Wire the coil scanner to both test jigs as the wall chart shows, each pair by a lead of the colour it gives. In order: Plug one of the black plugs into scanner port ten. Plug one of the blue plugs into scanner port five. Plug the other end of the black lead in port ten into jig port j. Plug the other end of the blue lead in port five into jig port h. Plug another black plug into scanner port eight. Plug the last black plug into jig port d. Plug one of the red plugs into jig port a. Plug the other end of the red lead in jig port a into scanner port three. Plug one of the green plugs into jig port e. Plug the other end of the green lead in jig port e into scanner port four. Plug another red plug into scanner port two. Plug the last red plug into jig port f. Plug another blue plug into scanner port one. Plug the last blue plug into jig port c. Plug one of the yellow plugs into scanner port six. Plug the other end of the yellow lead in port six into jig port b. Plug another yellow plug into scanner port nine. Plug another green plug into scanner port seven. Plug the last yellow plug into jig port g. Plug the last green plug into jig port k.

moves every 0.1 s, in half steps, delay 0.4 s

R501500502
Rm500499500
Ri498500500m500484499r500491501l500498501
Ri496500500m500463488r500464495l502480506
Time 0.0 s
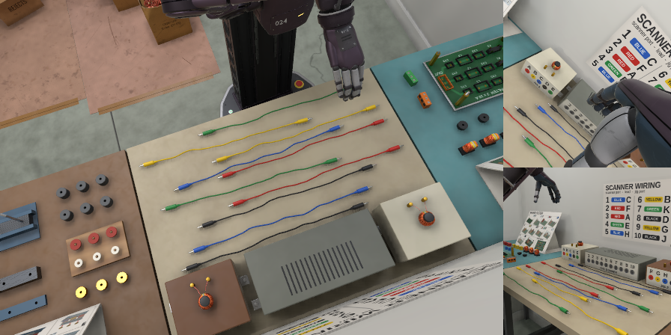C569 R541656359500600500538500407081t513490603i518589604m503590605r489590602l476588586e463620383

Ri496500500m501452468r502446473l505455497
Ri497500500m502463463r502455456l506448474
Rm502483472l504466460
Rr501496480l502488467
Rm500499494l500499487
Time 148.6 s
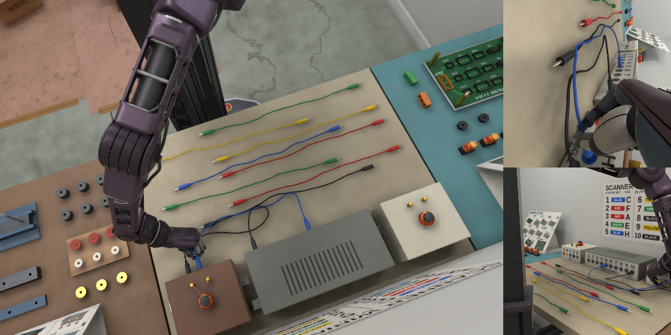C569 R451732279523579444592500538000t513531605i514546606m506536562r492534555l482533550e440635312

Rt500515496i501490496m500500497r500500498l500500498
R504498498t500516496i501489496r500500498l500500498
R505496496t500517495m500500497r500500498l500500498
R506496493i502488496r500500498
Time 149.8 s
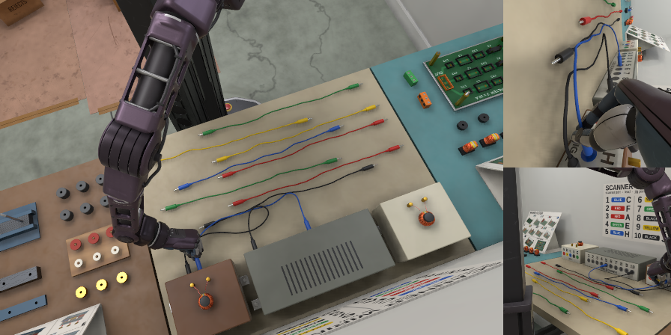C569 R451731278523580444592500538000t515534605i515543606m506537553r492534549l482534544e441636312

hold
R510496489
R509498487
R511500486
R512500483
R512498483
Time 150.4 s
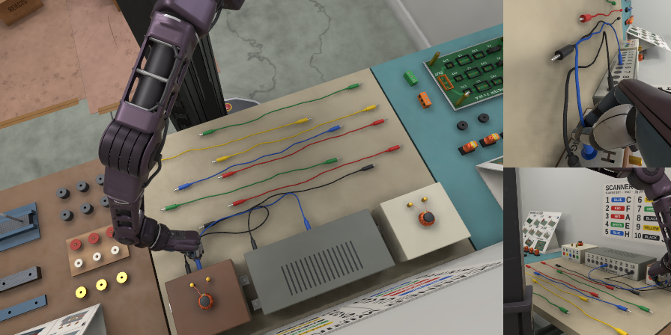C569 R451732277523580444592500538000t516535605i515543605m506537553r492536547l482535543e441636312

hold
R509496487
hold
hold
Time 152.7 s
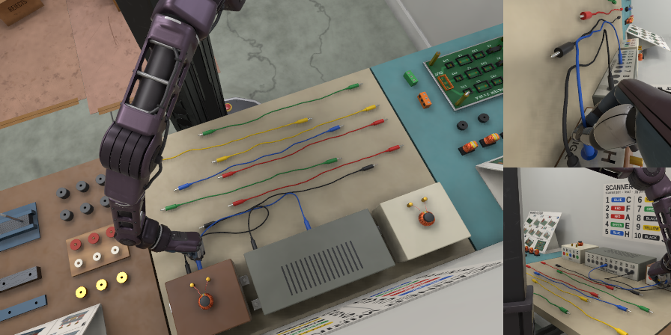C569 R452732276523579444592500538000t515535605i514542605m506537553r492536547l482535543e441636312

Rt499512496i501490496m500500498r499500498
Rt500513495i502489495
Ri502489496m500500498l500500499
Rt500510496i500491496m500500499
Rt499502498i496499499m500499503r500499503l501499502
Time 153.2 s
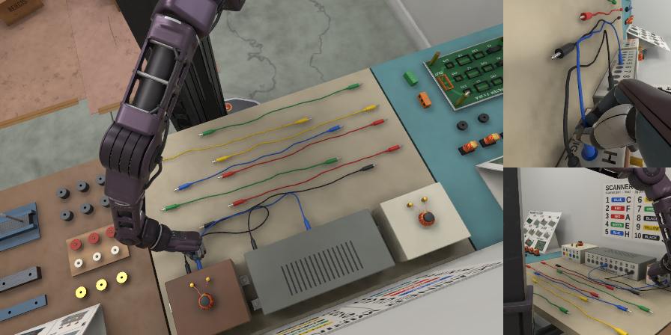C569 R452732277523579444592500538000t514535605i514541605m506537555r492536549l482535544e441636312

Rt499493499i497508500m500498507l501497504
Rt500490500i498514501r501499507l500499504
Ri498513501m500500505
Rt499493500i498508500m500501504l500500501
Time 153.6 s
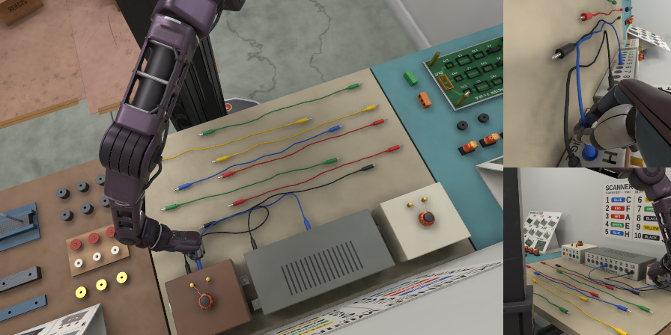C569 R452732277523579444592500538000t513535605i517540605m506537553r491535548l481535543e441636312

Rt499498500i498502500r500500502l501500503
Ri499500500
hold
hold
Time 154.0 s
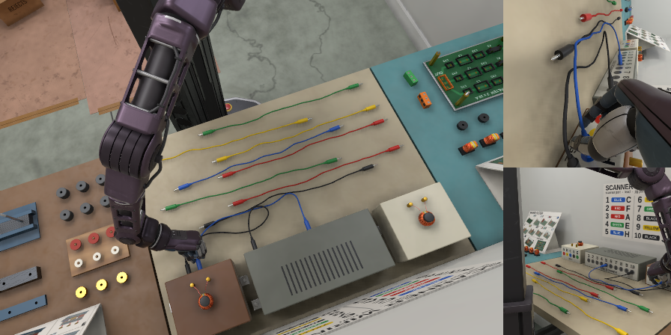C569 R452732277523579444592500538005t513526605i514553605m506536560r492534554l481533547e441636312

R502492504
R502486504
R502478504
R501470506
R499464512
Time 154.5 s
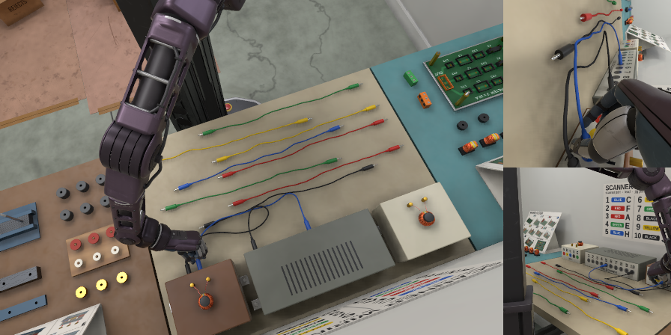C569 R452732277523579444592500538007t512525605i513553605m506536563r492534556l482533550e441636312

R500458518
R499458525
R499460531
R498466529
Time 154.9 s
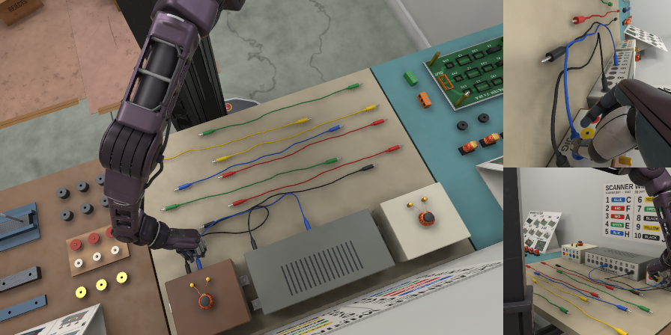C569 R452728278523579444592500538007t512525605i513553605m506536563r492534556l482533550e442632310

R501468526
R499474522
R500478520
R500484513
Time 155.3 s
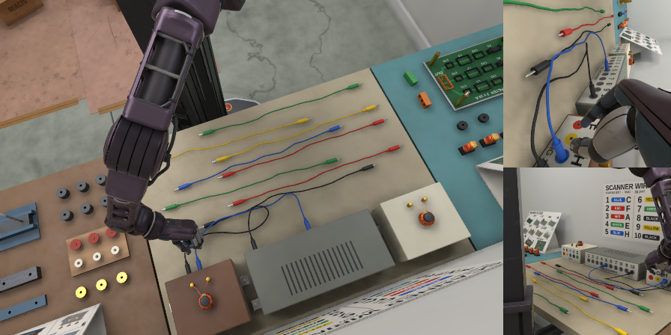C569 R451720282523579444592500538007t512525605i513553605m506536563r492534556l482533550e447625307

R501488511
hold
hold
hold
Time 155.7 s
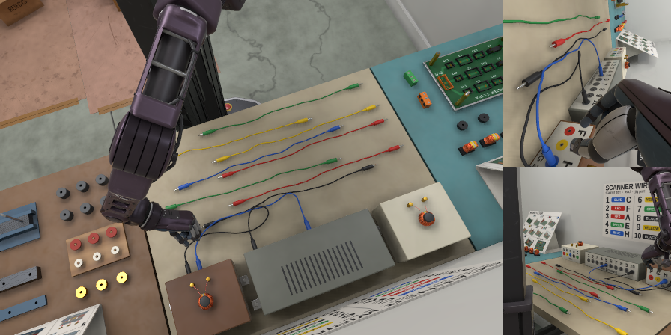C569 R451715286523579444592500538007t512525605i513553605m506536563r492534556l482533550e451621306

R502500504499504498500t500499500i500502500
R503500505500508500500
R503502507502514499500
R504502509502520499500
R505504511502528499500
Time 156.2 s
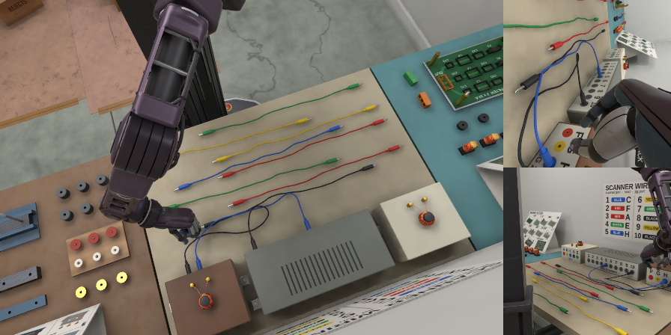C569 R451714287523579444592500538007t512525605i513553605m506536563r492534556l482533550e452620306

R504504514502532499500
R506504513504534498500
R506506513504534498500
R506506513504534498500
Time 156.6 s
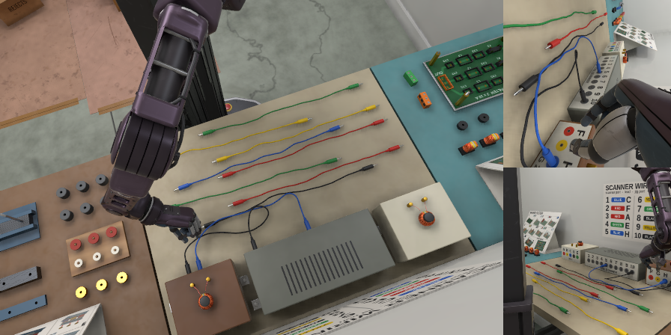C569 R451715288519580443595499530009t512524605i513555605m506536563r492534556l482533550e452620306

R504506514502534499500
R504504514502534499500
R506504513504534498500
R505504511504534498500
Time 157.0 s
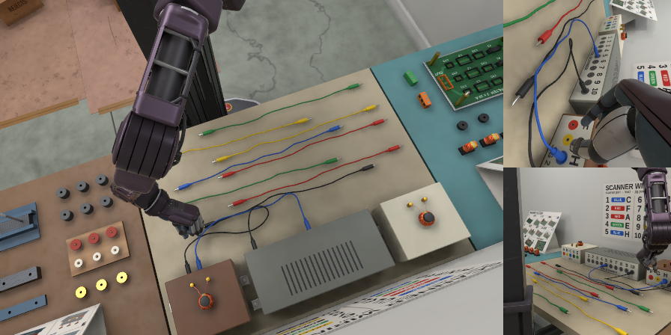C569 R451716290507581441600498509009t512524605i513555605m506536563r492534556l482533550e453620306

R505504511504534498500
R505506511502534499500
R506506513502534499500
R506506513504534498500
